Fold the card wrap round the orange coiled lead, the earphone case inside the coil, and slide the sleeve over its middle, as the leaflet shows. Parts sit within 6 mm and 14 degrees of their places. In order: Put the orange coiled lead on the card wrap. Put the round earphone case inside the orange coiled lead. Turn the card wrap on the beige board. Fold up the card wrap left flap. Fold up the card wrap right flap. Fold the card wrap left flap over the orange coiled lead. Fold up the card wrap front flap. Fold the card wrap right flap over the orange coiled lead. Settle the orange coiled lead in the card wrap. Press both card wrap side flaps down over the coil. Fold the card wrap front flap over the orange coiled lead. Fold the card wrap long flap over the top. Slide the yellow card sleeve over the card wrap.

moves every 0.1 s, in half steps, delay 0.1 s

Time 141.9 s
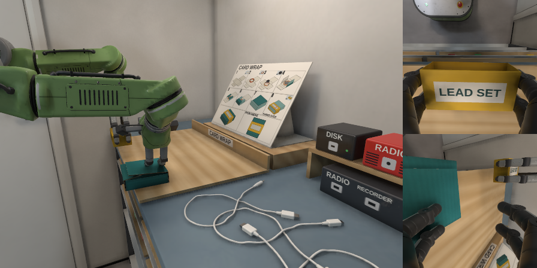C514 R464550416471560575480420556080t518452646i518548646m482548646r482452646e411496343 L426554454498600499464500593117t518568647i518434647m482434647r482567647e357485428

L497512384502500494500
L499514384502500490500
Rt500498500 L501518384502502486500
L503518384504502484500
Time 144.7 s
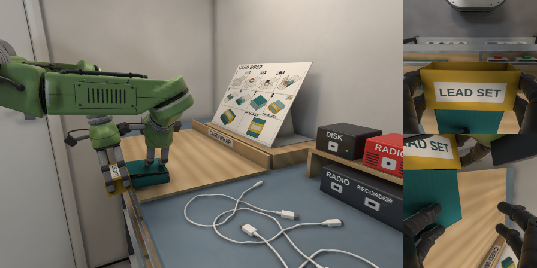C514 R465550416467560573485420559080t519452647i518548646m482548646r482452646e414495344 L442566399508600502464501593117t519568647i518434647m482434647r482567647e361488418

R498500500498500506500 L510490506494500516500
L508492504496500512500
L504496502498500506500
hold
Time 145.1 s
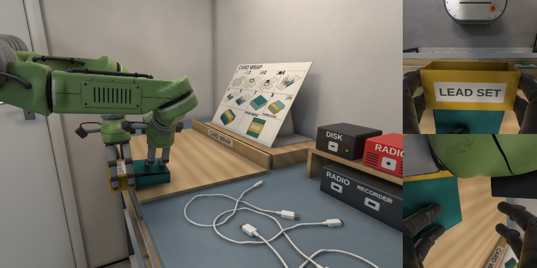C514 R465550416465560572488421560080t518452646i518548646m482548646r482452646e416494345 L444564399498600498464501593117t519568647i518434647m482434647r482567647e370486418

hold
Rr500499500
R498498500502500498500t500501500i500497500m500497500r500503500
R506492494508498490500t500508500i500491500m500491500r500509500
R516486488512498484500t500511500i500488500m500488500r500512500
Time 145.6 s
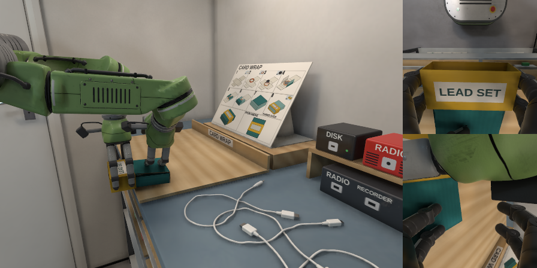C514 R465550416465559573487420559078t518453646i518546646m482546646r482454646e416494345 L444565399497600498464501593117t519568647i518434647m482434647r482567647e371486418

R534488492514496488500t500511500i500488500m500488500r500512500
R548496502514492498500t500511500i500488500m500488500r500512500
R560512510514490504500t500506500i500490499m500490499r500510499
R560528514514490506500t500521495i500470491m500470491r500530491
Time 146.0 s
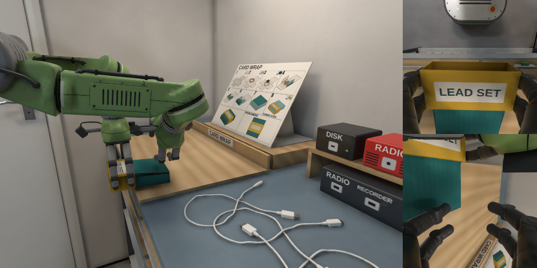C514 R473549415465554577480416550049t518467646i518532647m482532647r482468646e421494345 L444564399498600498464501593117t519568647i518434647m482434647r482567647e371486418

R544538510510494506500t500502500i500498500m500498500r500502500
R520540502508496504500t500506499i500493499m500494499r500506499 L500500502
R492534494t500494503i500512504m500512504r500488504 L508500506500500502500
R476522492m500508502r500492502 L518500510
